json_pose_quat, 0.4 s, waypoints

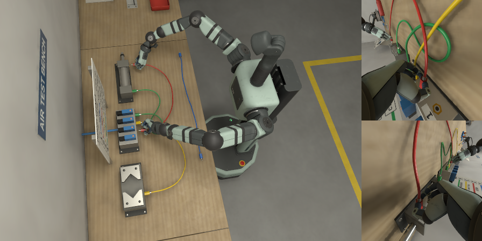R 636 -376 42, 68 -13 -72, 0 98 -18, 4, tips 15 26 91, 16 49 92, 5 37 53, -8 37 47. L 640 59 40, 68 13 -72, -1 98 17, 5, tips 14 -27 91, 15 -50 92, 6 -39 52, -9 -37 46. Base. Camera 620 645 1522, -12 -38 -92, -98 17 6
{"right": {"position": [0.636, -0.376, 0.042], "rotation": [0.362, -0.031, 0.928, -0.082], "gripper": 0.004, "thumb": [0.015, 0.026, 0.091], "index": [0.016, 0.049, 0.092], "middle": [0.005, 0.037, 0.053], "ring": [-0.008, 0.037, 0.047]}, "left": {"position": [0.640, 0.059, 0.040], "rotation": [0.363, 0.026, 0.928, 0.083], "gripper": 0.005, "thumb": [0.014, -0.027, 0.091], "index": [0.015, -0.050, 0.092], "middle": [0.006, -0.039, 0.052], "ring": [-0.009, -0.037, 0.046]}, "base": [0.000, 0.000, 0.000]}

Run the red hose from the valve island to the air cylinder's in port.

{"right": {"position": [0.638, -0.375, 0.038], "rotation": [0.363, -0.031, 0.928, -0.082], "gripper": 0.000, "thumb": [0.017, 0.047, 0.077], "index": [0.019, 0.029, 0.078], "middle": [0.005, 0.037, 0.054], "ring": [-0.008, 0.036, 0.047]}, "left": {"position": [0.641, 0.058, 0.035], "rotation": [0.363, 0.025, 0.927, 0.084], "gripper": 0.000, "thumb": [0.015, -0.038, 0.085], "index": [0.017, -0.040, 0.087], "middle": [0.006, -0.038, 0.052]}}
